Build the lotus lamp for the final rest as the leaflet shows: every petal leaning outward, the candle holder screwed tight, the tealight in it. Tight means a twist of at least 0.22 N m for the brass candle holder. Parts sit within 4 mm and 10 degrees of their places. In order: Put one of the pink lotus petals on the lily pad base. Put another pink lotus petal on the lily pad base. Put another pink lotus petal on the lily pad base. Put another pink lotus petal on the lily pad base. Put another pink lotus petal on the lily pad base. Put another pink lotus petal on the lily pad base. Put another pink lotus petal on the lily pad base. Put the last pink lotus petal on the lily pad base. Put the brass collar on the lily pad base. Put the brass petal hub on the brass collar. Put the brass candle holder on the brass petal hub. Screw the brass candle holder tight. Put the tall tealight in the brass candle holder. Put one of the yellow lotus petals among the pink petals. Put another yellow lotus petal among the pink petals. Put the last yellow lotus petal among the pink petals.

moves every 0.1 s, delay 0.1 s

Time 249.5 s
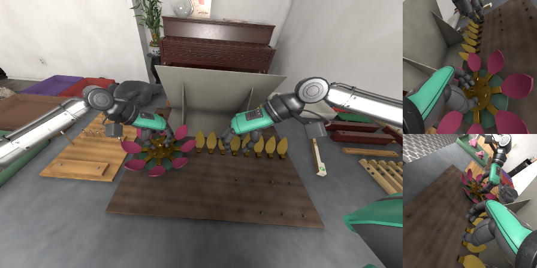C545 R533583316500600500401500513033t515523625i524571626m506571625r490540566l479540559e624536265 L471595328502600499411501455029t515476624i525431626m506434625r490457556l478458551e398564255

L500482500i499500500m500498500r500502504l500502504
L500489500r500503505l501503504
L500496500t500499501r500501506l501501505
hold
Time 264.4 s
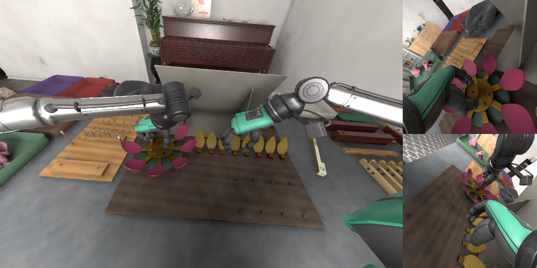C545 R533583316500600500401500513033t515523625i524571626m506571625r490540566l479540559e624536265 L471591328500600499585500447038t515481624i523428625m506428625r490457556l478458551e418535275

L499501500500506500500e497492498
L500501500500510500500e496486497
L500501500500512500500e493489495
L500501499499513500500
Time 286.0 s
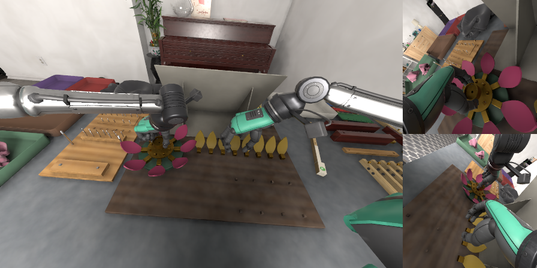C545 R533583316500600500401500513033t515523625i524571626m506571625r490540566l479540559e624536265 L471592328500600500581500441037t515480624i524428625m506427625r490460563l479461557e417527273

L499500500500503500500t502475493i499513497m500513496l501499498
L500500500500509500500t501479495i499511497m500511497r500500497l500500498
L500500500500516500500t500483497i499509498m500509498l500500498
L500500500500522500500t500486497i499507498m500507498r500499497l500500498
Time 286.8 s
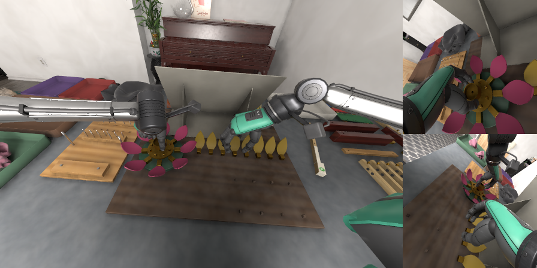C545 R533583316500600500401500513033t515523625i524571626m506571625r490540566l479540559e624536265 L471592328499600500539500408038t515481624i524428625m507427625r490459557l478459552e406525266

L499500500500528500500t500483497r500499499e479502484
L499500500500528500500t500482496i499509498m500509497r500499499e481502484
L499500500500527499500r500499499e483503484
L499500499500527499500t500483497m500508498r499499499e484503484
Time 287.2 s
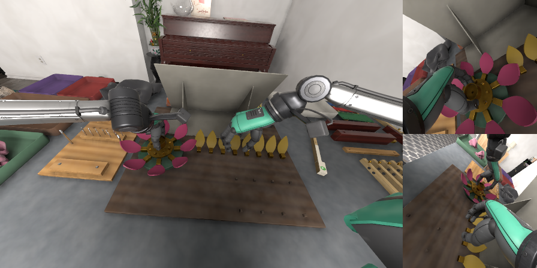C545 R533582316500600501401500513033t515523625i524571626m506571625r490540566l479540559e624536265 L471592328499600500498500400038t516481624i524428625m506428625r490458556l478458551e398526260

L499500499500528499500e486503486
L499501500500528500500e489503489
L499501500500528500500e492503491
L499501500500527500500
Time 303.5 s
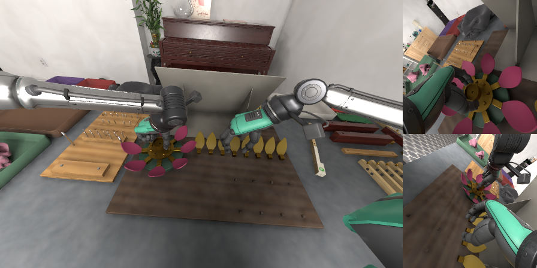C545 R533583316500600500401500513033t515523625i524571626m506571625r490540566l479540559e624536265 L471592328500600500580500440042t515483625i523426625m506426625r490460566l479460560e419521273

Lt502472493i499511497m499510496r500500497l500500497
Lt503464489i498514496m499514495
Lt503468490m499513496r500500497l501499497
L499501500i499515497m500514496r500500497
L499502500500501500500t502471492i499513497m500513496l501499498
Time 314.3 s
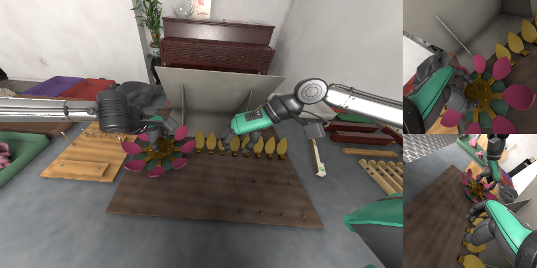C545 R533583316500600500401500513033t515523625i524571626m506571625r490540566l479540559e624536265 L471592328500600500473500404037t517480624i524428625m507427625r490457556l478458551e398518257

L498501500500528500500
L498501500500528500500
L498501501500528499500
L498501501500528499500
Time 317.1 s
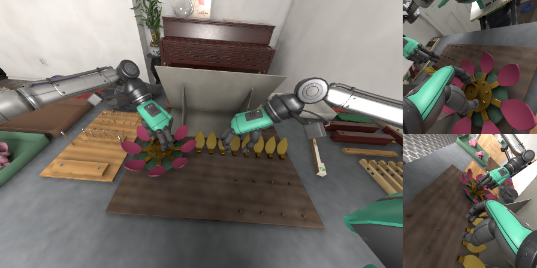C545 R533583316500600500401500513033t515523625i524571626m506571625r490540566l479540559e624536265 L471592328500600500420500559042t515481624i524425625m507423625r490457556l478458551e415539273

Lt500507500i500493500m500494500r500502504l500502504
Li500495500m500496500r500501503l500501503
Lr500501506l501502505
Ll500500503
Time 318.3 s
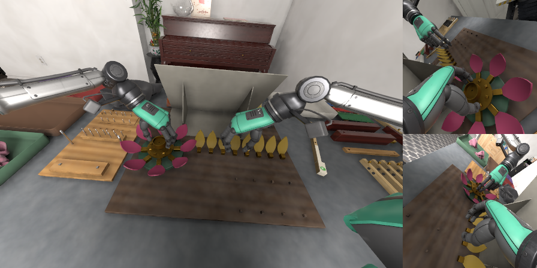C545 R533582316500600500401500513033t515523625i524571626m506571625r490540566l479540559e624536265 L471592328499600500402499520056t515489624i524418625m507418625r490460566l479461560e406537268

L499499499501462500500e477488478
L500500499501462500500e481485480
L501499500501462499500e487479483
L501499500500463499500e493473487
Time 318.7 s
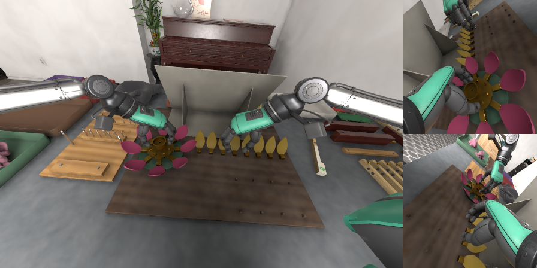C545 R533583316500600500401500513033t515523625i524571626m506571625r490540566l479540559e624536265 L471592328499600500407500464056t515489624i524418625m507418625r490460566l479461560e396532259

L501499500500464499500
L500500500500465500500
Re500499500 L500498499500464500500e504482499
L500499499500463500500e505493502
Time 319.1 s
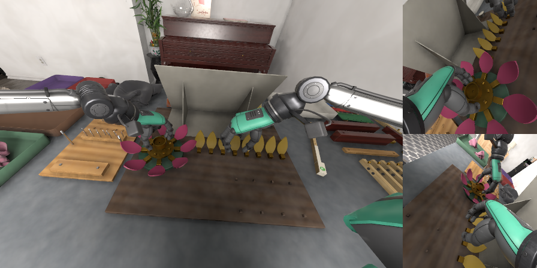C545 R533583316500600500401500513033t515523625i524571626m506571625r490540566l479540559e624536265 L471592328500600500444500417056t515489624i524418625m507418625r490460566l479461560e395519254

L500499500500462500500
L500500500500461500500
L500498501500461500500
L500500500500461501500e523494519
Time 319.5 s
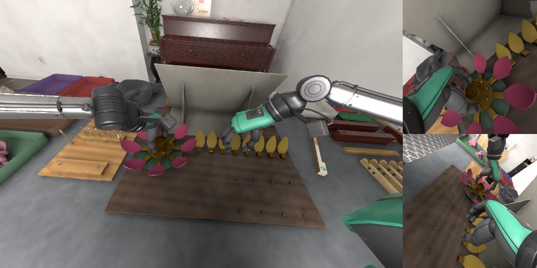C545 R533582316500600500401500513033t515523625i524571626m506571625r490540566l479540559e624536264 L471591328501600500497500400056t515489624i524418625m507418625r490460566l479461560e400517259

L500500500500461501500e527494521
L500500501500462501500e529497522
L500500500499462501500e530500521
L500500499499462501500e531502520
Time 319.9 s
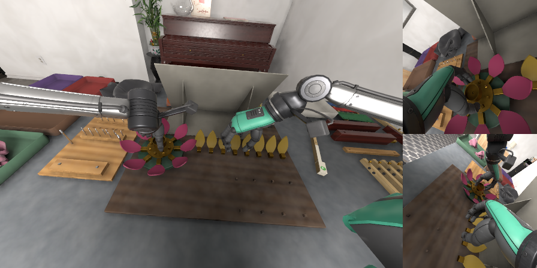C545 R533582316500600500401500513033t515523625i524571626m506571625r490540566l479540559e624536264 L471591328500600501545501411056t515489624i524418625m507418625r490460566l479461560e409515265

L501500499499467500500e526503516
L501500499499475500500
L500501498499485501500
hold
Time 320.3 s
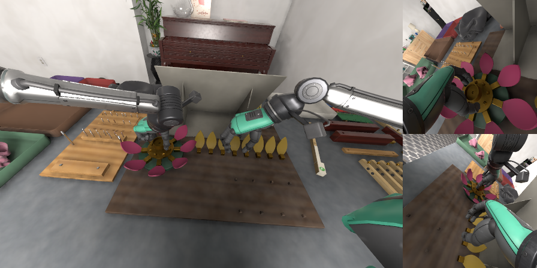C545 R533583316500600500401500513033t515523625i524571626m506571625r490540566l479540559e624536265 L470592328500600501579500438056t515489624i524418625m507418625r490460566l479461560e419517272

L500500499500499500500
hold
Lt500499500i500501500m500501500
Lt500493500i500507500m500507500
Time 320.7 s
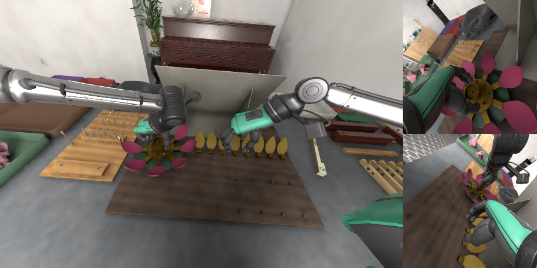C545 R533583316500600500401500513033t515523625i524571626m506571625r490540566l479540559e624536265 L470592328500600501580500441056t515489624i524418625m507418625r490460566l479461560e420518272

Lt500497500i500504500m500505500
Lt500488499i499505500m499505499r500500499l500500499
Lt500498500i500502500m500502500r499500500l500499500
Lt500501500i500504500m500504500l500500501
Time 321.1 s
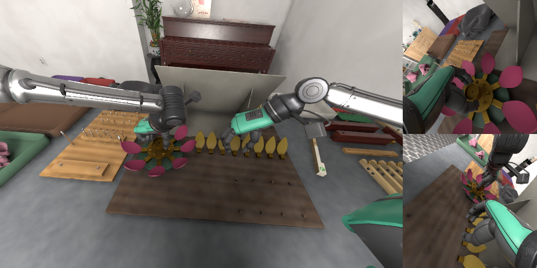C545 R533583316500600500401500513033t515523625i524571626m506571625r490540566l479540559e624536265 L471592328500600500580500440043t515482624i524424625m506424625r490460566l479461559e420517272

Li500504500m500504500l500500501
Lt500489499i499504500m500504499r500500499l500500499
Lt502474494i499510498m499509497r500500497l500500497
Lt503462489i498516496m499515495l501500497
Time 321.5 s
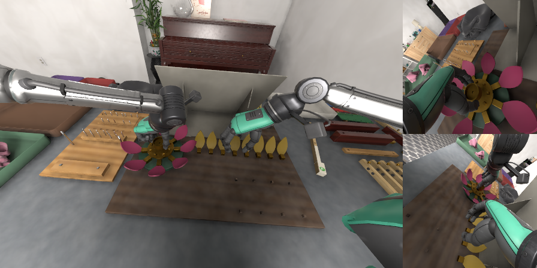C545 R533583316500600500401500513033t515523625i524571626m506571625r490540566l479540559e624536265 L471592328500600500580500440040t515482624i523427625m506428625r490460565l479461559e420517272

Lt503466489r500500497l501499497
L499500501t502467490i498517496m500516495r500500497
L499501500t502471492i499515497m500514496l501500498
L499501500500504500500t501474493i499512497m500511497r500500497l500500498
L499501500500510500500t501479495i499509498m500508498l500500498
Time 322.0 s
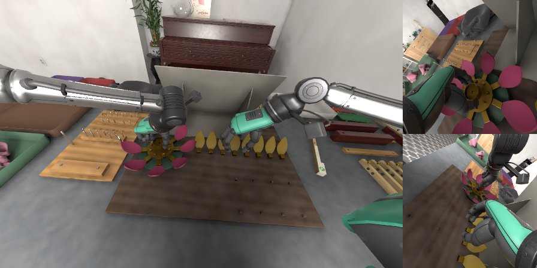C545 R533583316500600500401500513033t515523625i524571626m506571625r490540566l479540559e624536265 L471592328500600501580500440037t516481624i524428625m506428625r490460561l479460555e420518272

L500501500500517500500t500484497i499507499m500506499r500499497l500500498
L500501500500523500500t500487498i499505499m501505499l500499498
L500501500500527500500t500489498i499505499m501504499r500499498l500499498e481496488
L500501500500529500500m500505499r500499498e480496486
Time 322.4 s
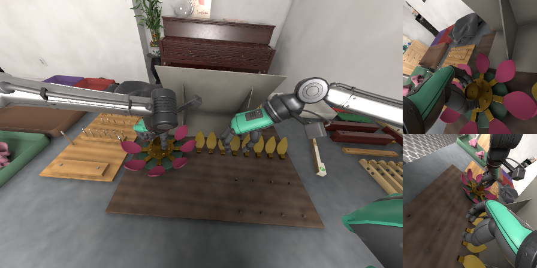C545 R533583316500600500401500513033t515523625i524571626m506571625r490540566l479540559e624536265 L471592328500600501564501423038t515481624i524428625m506428625r490460558l478460553e415517270

L500501499500529500500t500487498i499506499m500506498r500499499l500499499e478500485
L499501499500528500500t500483497i499509499m500508498r500498499e478502485
L499501499500528500500t501480496i499510498m500509497e480503485
L499501500500528500500t500480496e481503485
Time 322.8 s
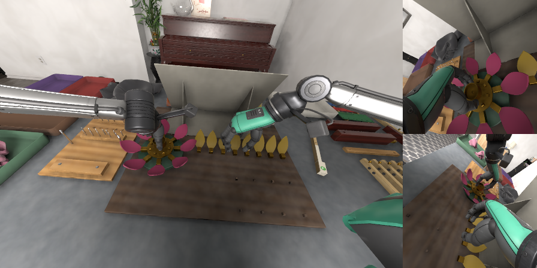C545 R533582316500600500401500513033t515523625i524571626m506571625r490540566l479540559e624536264 L471591328499600501527501404038t515481624i523427625m506428625r490458556l478458551e406515263

L499501500500528499500t500482496e483504486
L499501499499528499500i499509498
L499501499499528500500m500508498
L499501499500528500500
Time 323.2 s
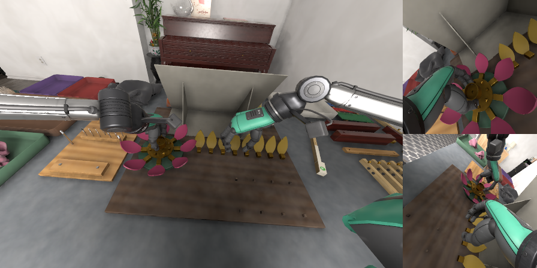C545 R533582316500600500401500513033t515523625i524571626m506571625r490540566l479540559e624536265 L471592328500600500485500401038t516480624i524427625m506427625r490457556l478458551e399517258

L499501500500528500500
L499501500500528500500e494505495
L499501500500528499500
L499501500500528499500
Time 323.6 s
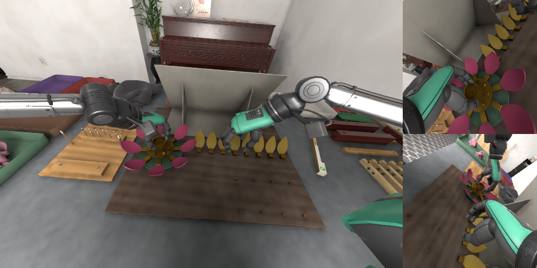C545 R533583316500600500401500513033t515523625i524571626m506571625r490540566l479540559e624536265 L471592328499600501446500416038t516480624i524427625m506427625r490457556l478458551e395520255

L499501499499527500500
L499501500499528500500
L499501500499528500500
L499501499500528499500
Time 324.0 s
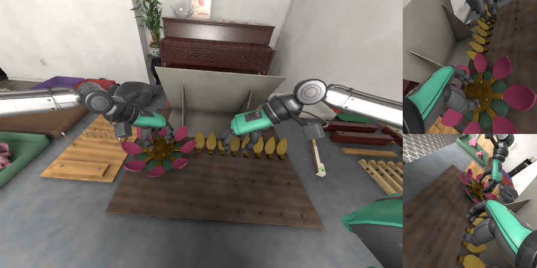C545 R533584316500600500401500513033t515523625i524571626m506571625r490540566l479540559e624536265 L471593328500600500414500449038t516480624i524427625m506427625r490457556l478458551e394530257

L499501500500528500500t499482496i499511498m500510497e508516511
L499501500499528500500e511512514
L499501500499528500500e514511516
L499501500499529500500e516510516
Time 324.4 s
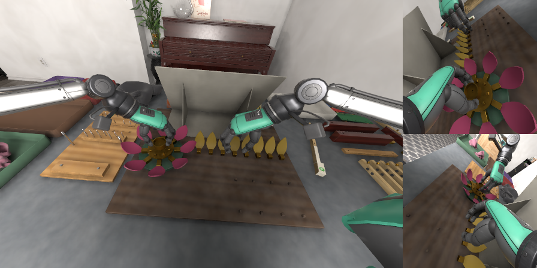C545 R533583316500600500401500513033t515523625i524571626m506571625r490540566l479540559e624536265 L471592328500600501401500488038t515480624i524427625m507427625r490457556l478458551e399535262

L499501500500529500500e519507517
L499501500500528500500
L499501500500528501500
L499501500499528501500
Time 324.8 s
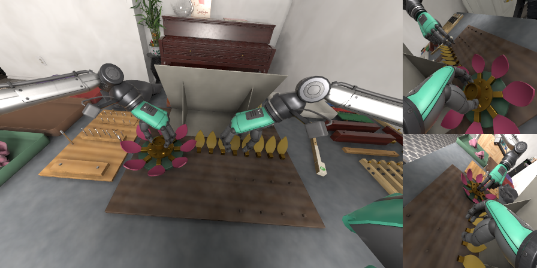C545 R533582316500600501401500513033t515523625i524571626m506571625r490540566l479540559e624536265 L471592328501600501405501530038t515480624i524427625m507427625r490457556l478458551e407538269

L498501500499524501500
L498501500500518501500
L498501500500511501500t501483497i499510498
hold
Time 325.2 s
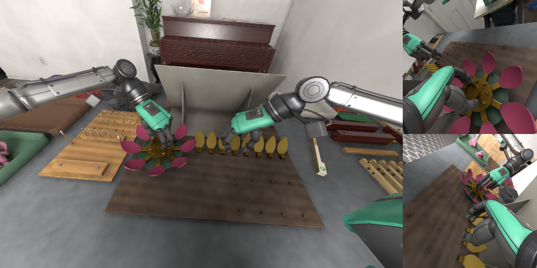C545 R533582316500600500401500513033t515523625i524571626m506571625r490540566l479540559e624536265 L471592328501600501417500556038t514480624i524427625m507427625r490457556l478458551e413539272

hold
Lt501485497i499509498m499509497
Lt501493499i499504499m500504499
Lt500501500i500499500m501500500
Lm500499500
Lt500502500i500499500m500499500
Lt500502500i500498500m500499500
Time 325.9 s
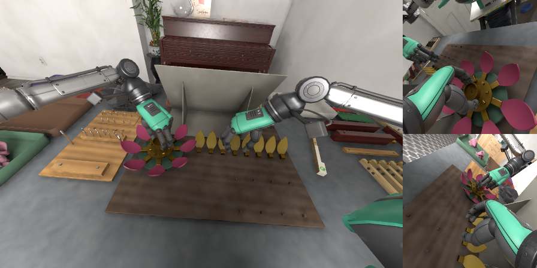C545 R533582316500600500401500513033t515523625i524571626m506571625r490540566l479540559e624536265 L471592328500600500420500560041t514481624i524425625m507424625r490457556l478458551e414539273

Lt500504500i500497500m500497500
Lt500507500i500493500m500493500r500500503l501502502
Lt501506500m500493500r500501504l500501503
Lm500497500r500502507l501502506
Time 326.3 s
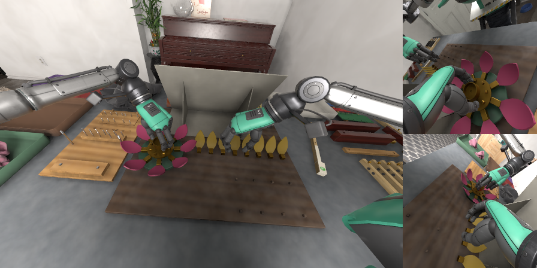C545 R533582316500600500401500513033t515523625i524571626m506571625r490540566l479540559e624536265 L470592328500600500420500559052t514486624i524420625m507419625r490458558l478459552e414539273

Li500499500r500501504l500500504
L500498500r500499503l500500502
Lr500500502l500500502e500496500
L500498500500494500500
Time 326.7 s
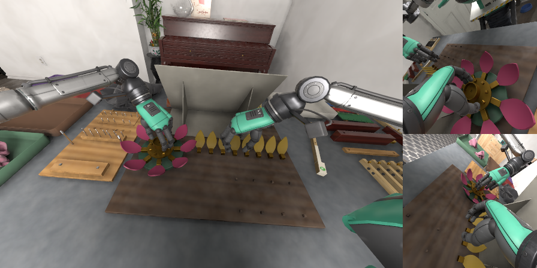C545 R533582316500600500401500513033t515523625i524571626m506571625r490540566l479540559e624536265 L470592328500600500420500559056t515489624i524417625m507417625r490458563l478460557e414539273

L500498499500486500500
L499499499500477500500r500501501l500500501
L500500499500468499500r500501501e473496481
L500500499500463499500r500500501l501501501e471493478
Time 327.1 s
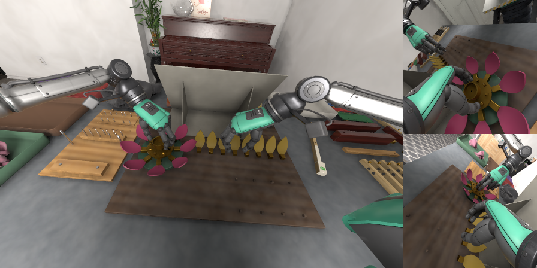C545 R533583316500600500401500513033t515523625i524571626m506571625r490540566l479540559e624536265 L470592328500600500405500530056t515489624i524417625m507417625r490460565l478460559e406538268

L500499499500462500500r500500501e473491477
L500501499500462500500e477490478
L501499501501462499500e481484480
L500499500501463499500e486480483
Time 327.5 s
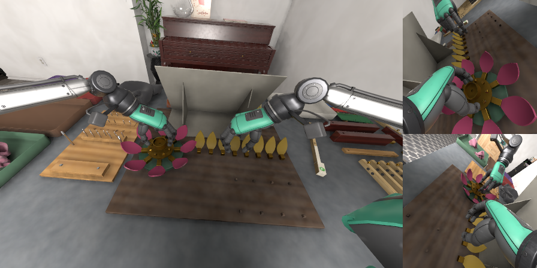C545 R533583316500600500401500513033t515523625i524571626m506571625r490540566l479540559e624536265 L470593328499600500402499480056t515489624i524417625m507417625r490460566l479461560e398535261

L500500499500463500500e491476486
L500498500500463500500e498470490
L501500500500464500500
L501499499500465500500e504480498
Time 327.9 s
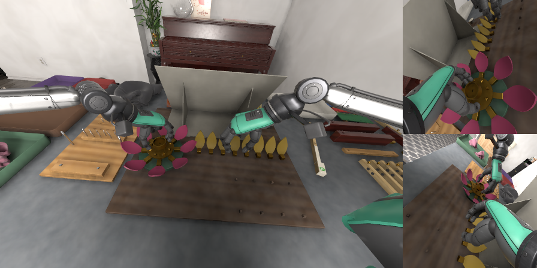C545 R533583316500600500401500513033t515523625i524571626m506571625r490540566l479540559e624536265 L470592328500600500427500432056t515489624i524417625m507417625r490460566l479461560e394525255

Re500503500 L501501499500464500500e504492502
L500500500500463500500
L500497501501463500500
L500499500500462500500
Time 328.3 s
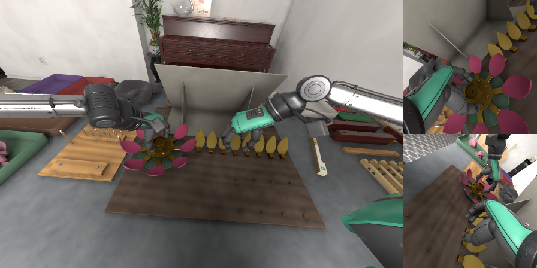C545 R534582316500600500401500513033t515523625i524571626m506571625r490540566l479540559e624536264 L471591327500600500472500404056t515489624i524417625m507417625r490460566l479461560e397518255

L501499500500461500500e521494518
L500500500500461501500e526494521
L500500501500462501500e528496521
L501500500499462501500e529499521
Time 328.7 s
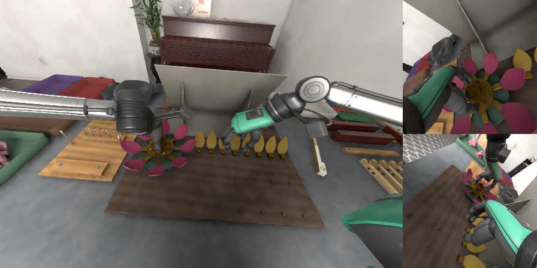C545 R533582316500600500401500513033t515523625i524571626m506571625r490540566l479540559e624536265 L470591328501600501535501406056t515489624i524417625m507417625r490460566l479461560e407516264

L500500500499461501500e531502521
L500500499499465501500e529503518
L501500499499473500500
L501500500499482500500
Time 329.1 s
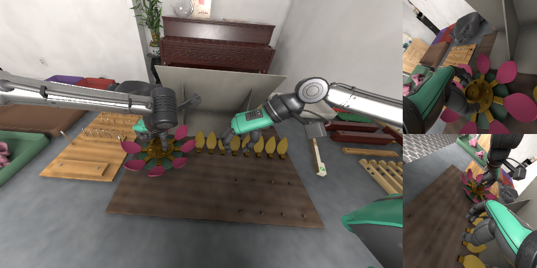C545 R533583316500600500401500513033t515523625i524571626m506571625r490540566l479540559e624536265 L470592328500600501576500435056t515489624i524417625m507417625r490460566l479461560e418517271

hold
L500500500500498501500
hold
hold
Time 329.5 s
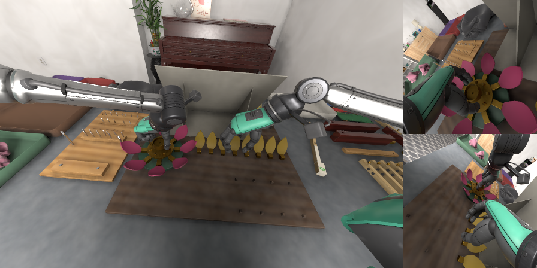C545 R533583316500600500401500513033t515523625i524571626m506571625r490540566l479540559e624536265 L471592328500600500580500441056t515489624i524417625m507417625r490460566l479461560e420518273

Lt500495500i500505500m500505500
Lt500489500i500511500m500511500
Lt500492500i499504500m500503500r500500499
Lt500501500i500501500m500501500r499500500
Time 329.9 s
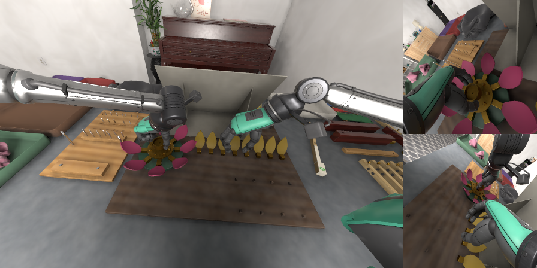C545 R533583316500600500401500513033t515523625i524571626m506571625r490540566l479540559e624536265 L471592328500600500580500440044t515483625i524425625m507425625r490460566l479461560e420518273

Li500504500m500504500
Lt501487498i499508499m499509498r500500499l500499499
Lt502472493i498514497m499514496r500500497l500500498
Lt503465490i498515496m499515495l501500497
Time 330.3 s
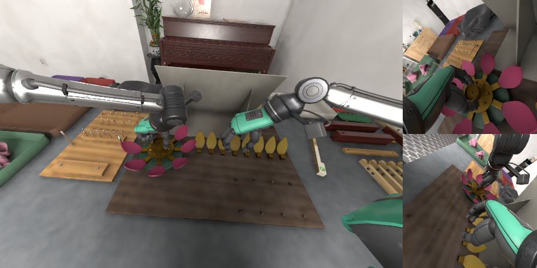C545 R533583316500600500401500513033t515523625i524571626m506571625r490540566l479540559e624536265 L471592328500600500580500440039t515482624i523428625m506428625r490460565l479461559e420518273

Lt502468491m500514495r500500497l501500497
L499500500t502470492r500500497
L500501500500502500500t502474493i499513497m500513496r500500497l500500498
L500501500500508500500t501477495i499510498m500510497r500500497l500500498
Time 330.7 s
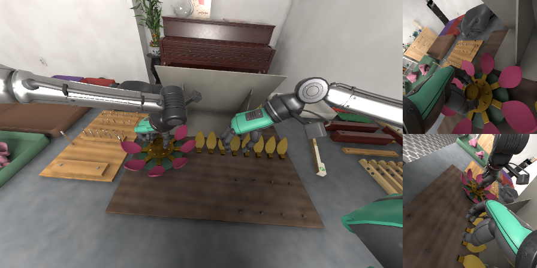C545 R533583316500600500401500513033t515523625i524571626m506571625r490540566l479540559e624536265 L471592328499600500580501440037t515481624i523429625m506428625r490460561l479461555e420518273

L499501500500515500500t501481496i499508498m500508498l500500498
L499501500500522500500t500483497i499507499m500507498r500499497l500499498
L499501500500527500500t500485497l500499498e480494487
L499501499500528500500t500486498i500506499m500506499
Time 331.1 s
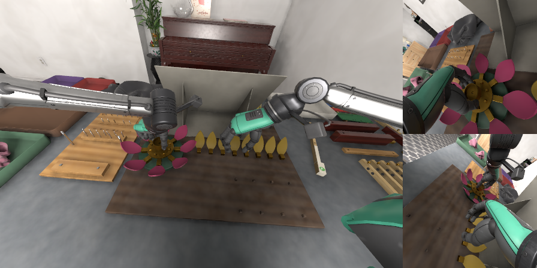C545 R533583316500600500401500513033t515523625i524571626m506571625r490540566l479540559e624536265 L471592328500600500562501422038t515482624i523429625m506428625r490460558l479460553e416517270

L499501499500528500500r500499499l500499499
L499501499500528500500t499485497m500507498l500499499
L499501499500528500500r500499499l500499499
L499501499500528500500e481502485
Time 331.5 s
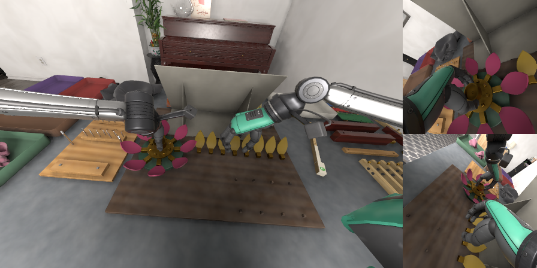C545 R533583316500600500401500513033t515523625i524571626m506571625r490540566l479540559e624536265 L471592328499600500525501403038t516482624i524429625m507428625r490459557l478459551e407517264

L499501499500529500500e483501485
L499501499500529499500t499483497i499508499r499498499e484503486
L499501499500528499500m499508498
L499501499499528500500i499509498
